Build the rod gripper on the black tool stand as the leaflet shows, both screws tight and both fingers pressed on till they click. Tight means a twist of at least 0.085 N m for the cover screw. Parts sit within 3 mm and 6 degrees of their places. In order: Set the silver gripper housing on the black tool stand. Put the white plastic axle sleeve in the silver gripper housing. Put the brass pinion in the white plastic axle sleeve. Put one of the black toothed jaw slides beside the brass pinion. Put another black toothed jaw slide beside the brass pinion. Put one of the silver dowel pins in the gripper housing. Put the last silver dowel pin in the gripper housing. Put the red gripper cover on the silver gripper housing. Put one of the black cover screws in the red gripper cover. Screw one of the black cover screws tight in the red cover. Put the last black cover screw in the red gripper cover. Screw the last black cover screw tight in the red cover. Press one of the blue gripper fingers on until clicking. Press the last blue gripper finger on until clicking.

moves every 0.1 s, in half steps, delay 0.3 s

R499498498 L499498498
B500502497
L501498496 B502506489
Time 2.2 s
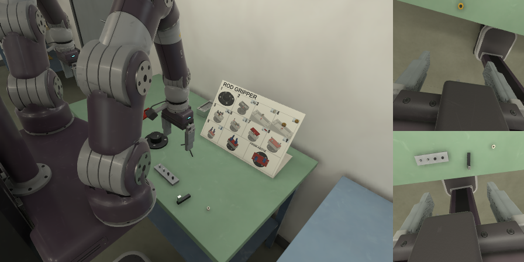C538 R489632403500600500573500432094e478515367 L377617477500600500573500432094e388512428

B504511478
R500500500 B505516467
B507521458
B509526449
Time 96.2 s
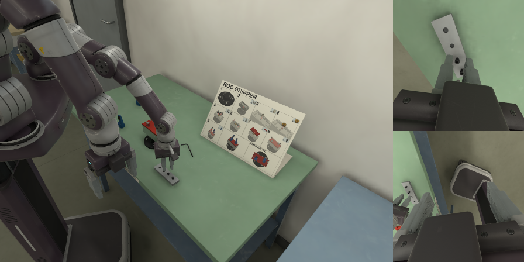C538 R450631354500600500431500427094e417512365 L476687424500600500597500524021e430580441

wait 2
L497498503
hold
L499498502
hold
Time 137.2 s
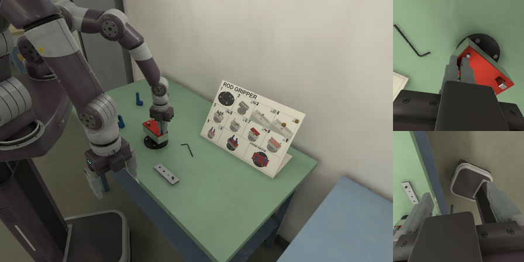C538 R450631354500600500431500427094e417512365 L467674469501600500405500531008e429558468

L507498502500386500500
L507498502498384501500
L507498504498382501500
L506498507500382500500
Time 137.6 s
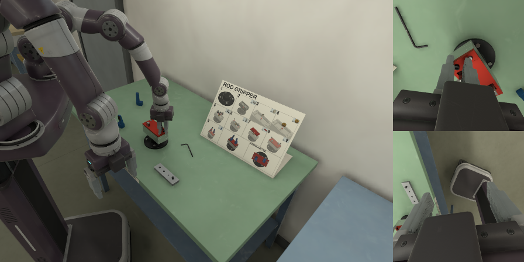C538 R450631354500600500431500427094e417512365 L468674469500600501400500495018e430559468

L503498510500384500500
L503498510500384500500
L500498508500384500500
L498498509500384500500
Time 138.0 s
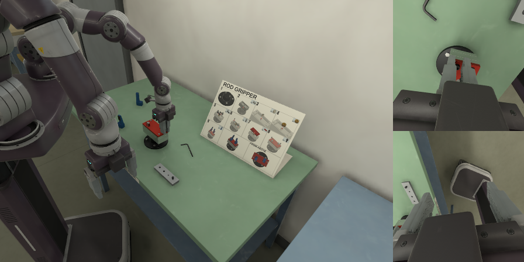C538 R450631354500600500431500427094e417512365 L469674470500600500440500420013e430560469

L494498510500384500500
L494498508500400500500
L499498502500482500500
L501500496500570500487
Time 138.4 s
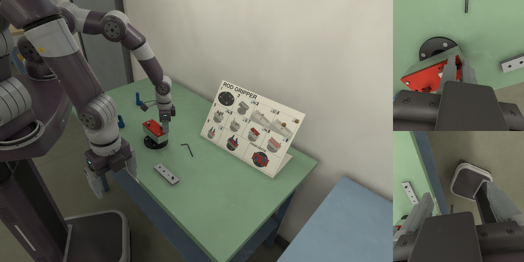C538 R450631354500600500431500427094e417512365 L470674472500600500524500403013e430560470

L500500492500610500500
L498498492500616500500
L496498493500616500500
L494498491498616501500
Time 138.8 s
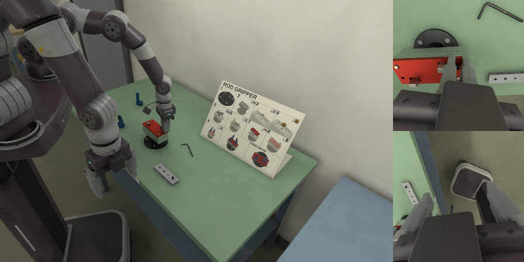C538 R450631354500600500431500427094e417512365 L470674472500600500539500408008e430560470

L492498492498618501500
L492498494500616500500
L491498496500616500500
L489498497498618501500
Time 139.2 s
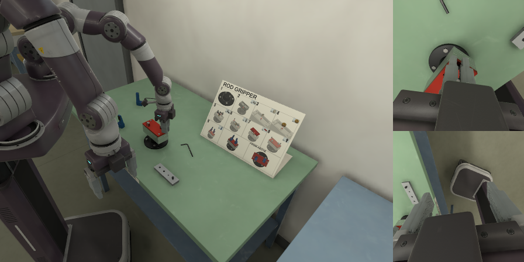C538 R450631354500600500431500427094e417512365 L470674470500600500454500411008e430560469

L487498499498618501500
L488498501500610500500
L492498502500568500500
L494498502500524500500
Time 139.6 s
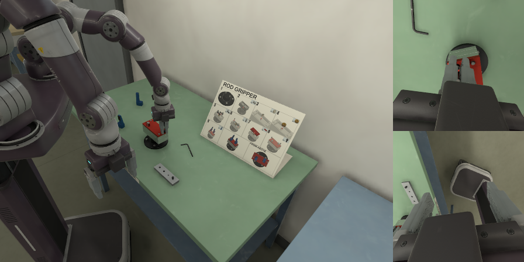C538 R450631354500600500431500427094e417512365 L468674469500600500402500479009e430559468

L496498501
hold
L498498501500490500510
L500498500500450500505
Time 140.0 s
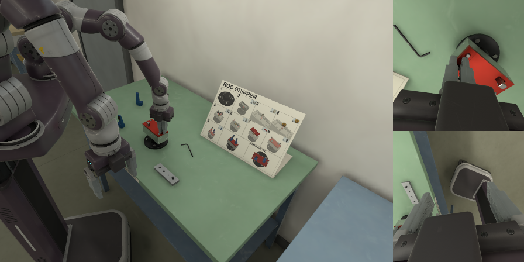C538 R450631354500600500431500427094e417512365 L467674469500600500405500531008e429558468

L504498499500406500500
L509498502500386500500
L507498504500392500487
L503500503500432500500
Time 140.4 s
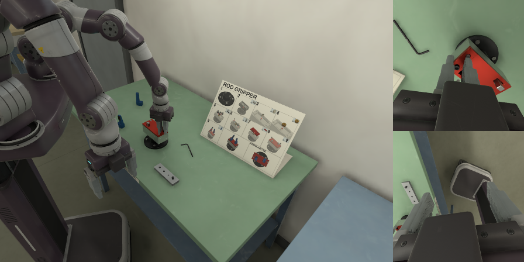C538 R450631354500600500431500427094e417512365 L467674469500600500403500524018e429559468

L498500501500484500500
L494500500498546501500
L491500498498594501500
L488500501500614500500
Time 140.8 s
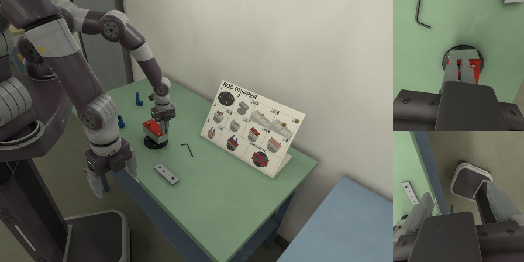C538 R450631354500600500431500427094e417512365 L469674469500600501415500447008e430559468

L488500503500612500500
L491500505500570500500
L495498503500524500500
hold
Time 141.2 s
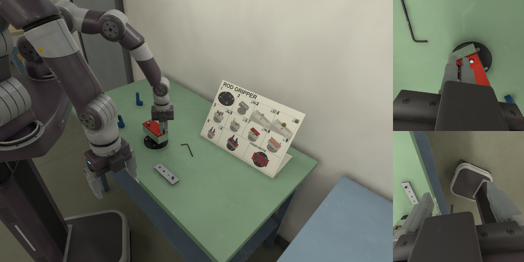C538 R450631354500600500431500427094e417512365 L468674468500600500400500501009e430559468

hold
R500502508500492500460 L497498503500500500510
R502508516500482500460 L497498503500500500506
R509516527500464500460 L497488503
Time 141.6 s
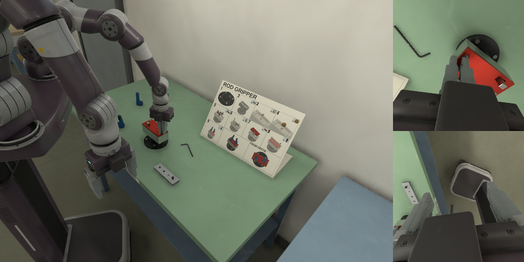C538 R450631354500600500431500427094e417512365 L467674468500600500405500531008e429558468

R516524535499448498467 L499472502
R520530544499438498500 L494448508500496500500
R521534548502434499500 L482432517500492500500
R520534551502432499500 L460434536500482500500
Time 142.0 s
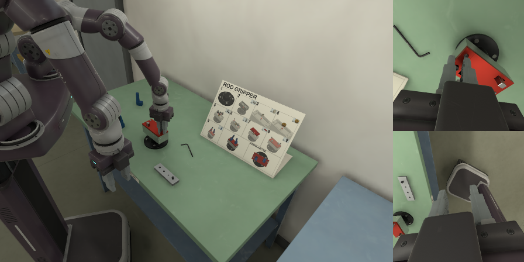C538 R452633357500600500443500418033e420514366 L467673469500600500405500531014e429558468

R520534551501430498500 L440444553500472500500
R522534550499430498500 L430454564501468502500
R524536552500430500500 L427458567501468502500
R522536552502430499500e524520519 L427460567501466502500e446456539
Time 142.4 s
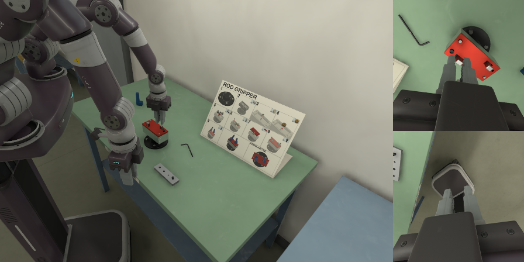C538 R457641367500600500488500401021e428519371 L463661473501600500403500524014e424546471

R522534550502430499500e533534531 L428458565501466502500
R521534548501430498500e532534533 L426458565501466502500
R524536550501430498500 L426458565501466502500
R524536550502430499500 L424460566501466502500
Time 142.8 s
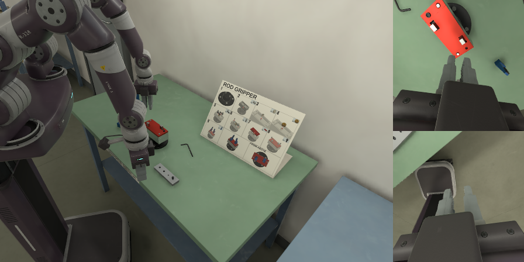C538 R462649378500600500540500408021e435526378 L447651487501600500400501500014e413534479

R524534550502432499500 L427460567501466502500
R524534550501432498500 L426460565501466502500
R523536548501430498500 L428460565501466504500
R521536548502430499500 L433462559501468504500
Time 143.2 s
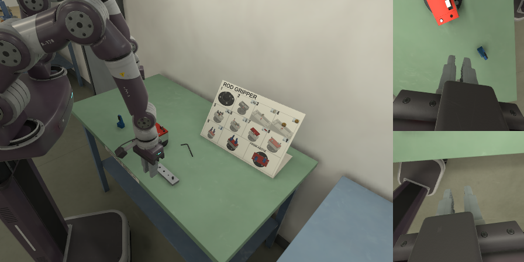C538 R467657389499600500581500442021e442534385 L432642501501600500403501475014e400525487

R524536550502430499500 L441466551501472502500
R525534547501430498500 L458476538501480502500
R523534548501430498500 L473486524501488502500
R524534550502430499500 L487492512
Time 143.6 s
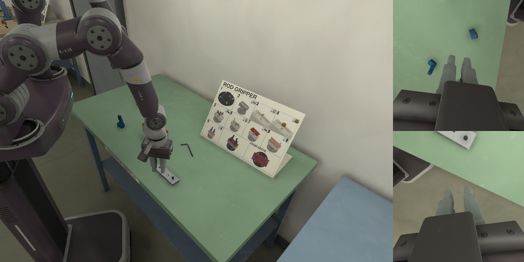C538 R472665400499600500600501490021e446543393 L416634514501600499413500452014e388518492

R523538548502432499500
R520550538501444498500
R514558529501456498500
R507550517502476499500
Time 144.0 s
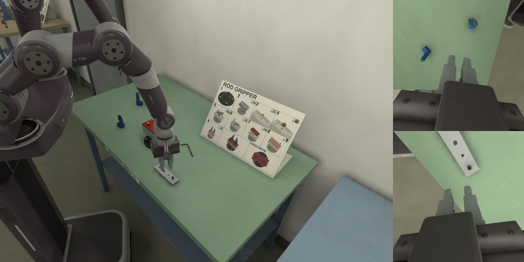C538 R477673411499600500591501542021e449553401 L410631520501600499418500443014e383516493

R503534503502492499500
R501516498
hold
hold
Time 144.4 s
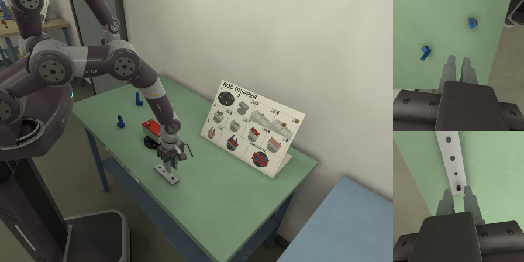C538 R480685418499600500572501569021e451565406 L410631520500600499418500443014e383516493

hold
hold
hold
L497498497
